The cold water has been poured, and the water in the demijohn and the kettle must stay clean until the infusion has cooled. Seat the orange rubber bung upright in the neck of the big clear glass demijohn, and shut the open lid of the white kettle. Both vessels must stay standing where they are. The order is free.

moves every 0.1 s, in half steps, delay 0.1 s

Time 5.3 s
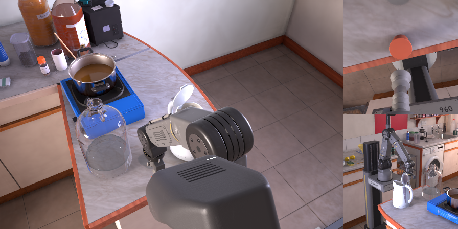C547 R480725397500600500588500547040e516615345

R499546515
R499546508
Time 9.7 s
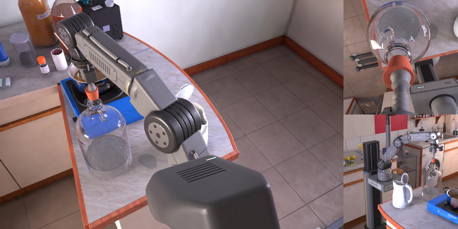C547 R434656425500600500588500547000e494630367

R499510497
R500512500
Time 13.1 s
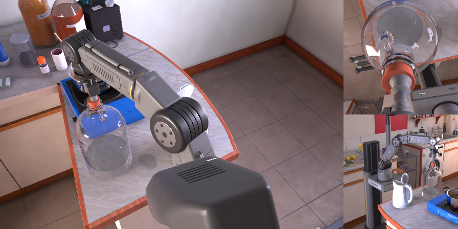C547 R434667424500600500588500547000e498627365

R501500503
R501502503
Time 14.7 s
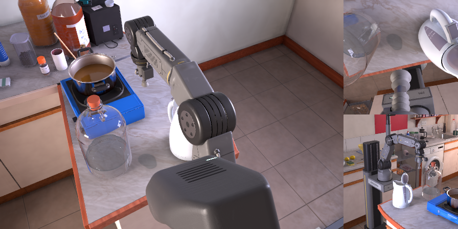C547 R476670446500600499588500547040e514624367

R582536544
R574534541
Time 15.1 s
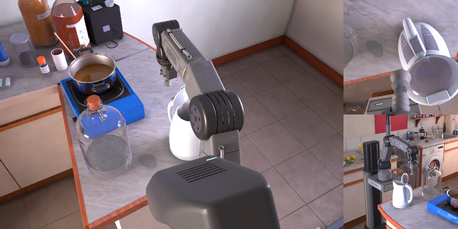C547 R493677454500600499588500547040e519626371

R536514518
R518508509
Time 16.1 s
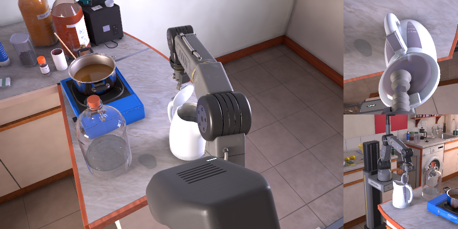C547 R501680451500600500588500547040e522623366

R523514473
R524522471
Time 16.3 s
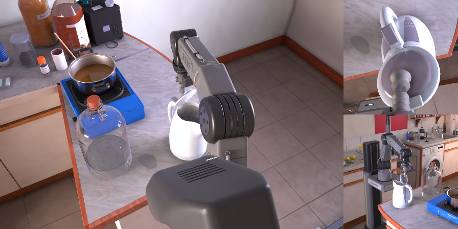C547 R504682448500600500588500547040e523621363

R525530469
R523538473
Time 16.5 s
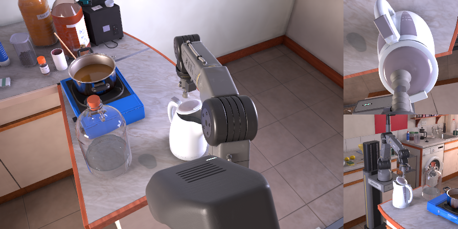C547 R506684445500600500588500547040e523620362

R519544477
R511542487
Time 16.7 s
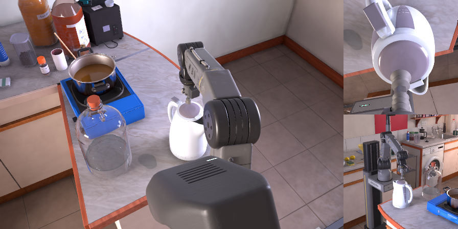C547 R508689442500600500588500547040e524619359

R507534494
R503526499
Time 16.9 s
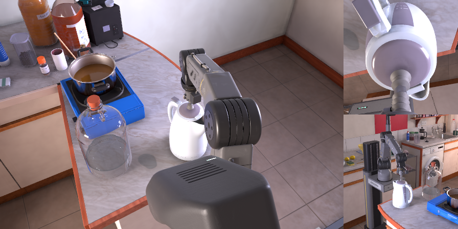C547 R509693441500600500588500547040e524619358

R500520500
hold
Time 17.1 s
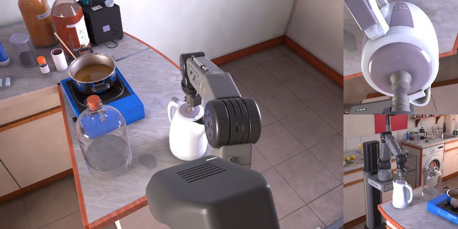C547 R509696441500600500588500547040e524619359

hold
hold
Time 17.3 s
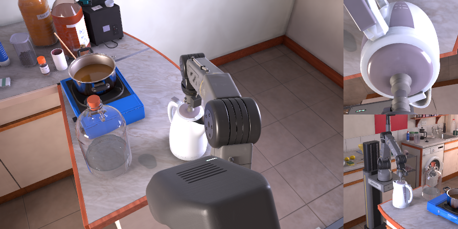C547 R509696441500600500588500547040e524619359

R500488500
R501472498
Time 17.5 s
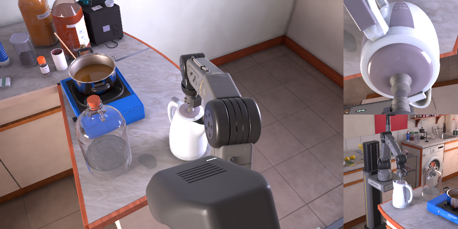C547 R509695441500600500588500547040e524619359

R501448492
R501426487
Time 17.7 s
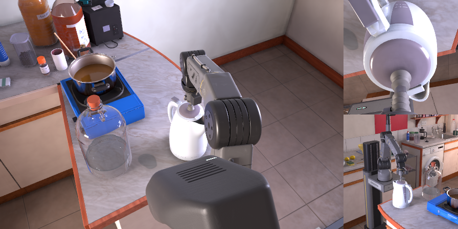C547 R509690440500600500588500547040e524618357

R504418478
R506424472
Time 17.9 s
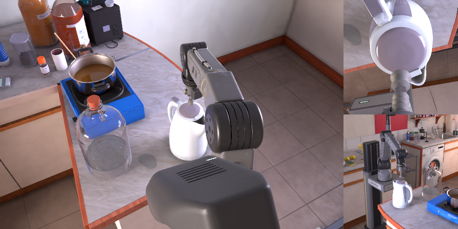C547 R509683438500600500588500547040e524617355

R506442474500500500500
R503464480
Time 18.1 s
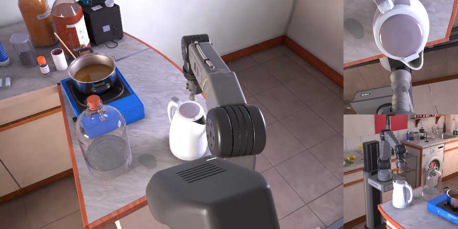C547 R510674435500600500588500547040e524615349

R502482488
hold
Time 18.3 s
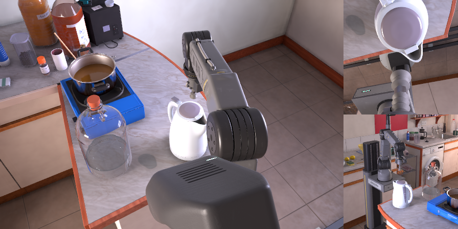C547 R511672433500600500588500547040e524615348

hold
hold
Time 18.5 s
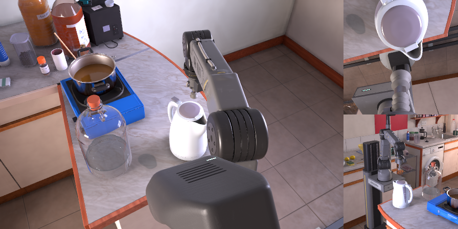C547 R511671433500600500588500547040e524615347

hold
hold
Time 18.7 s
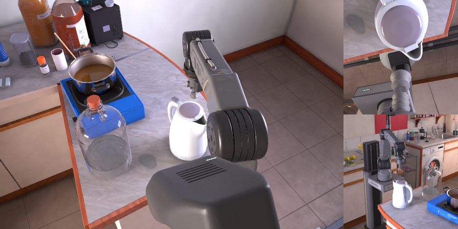C547 R511671433500600500588500547040e524615347

hold
hold
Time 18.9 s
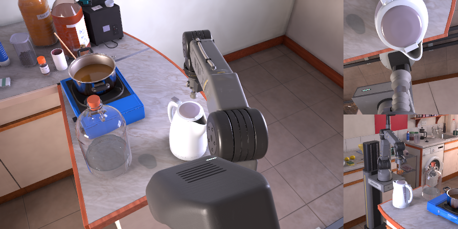C547 R511671433500600500588500547040e524615347

hold
hold
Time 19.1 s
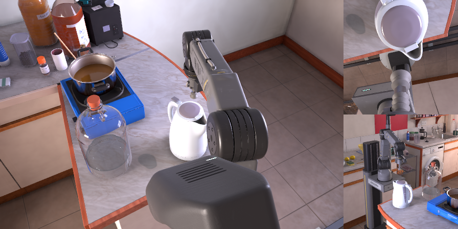C547 R511671433500600500588500547040e524615347

hold
hold
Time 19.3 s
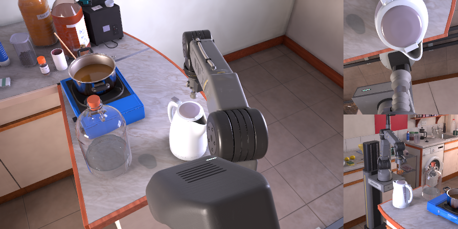C547 R511671433500600500588500547040e524615347

hold
hold
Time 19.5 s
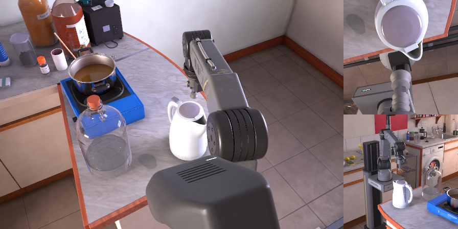C547 R511671433500600500588500547040e524615347

hold
hold
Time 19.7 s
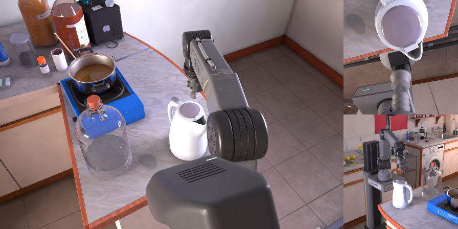C547 R511671433500600500588500547040e524615347

done
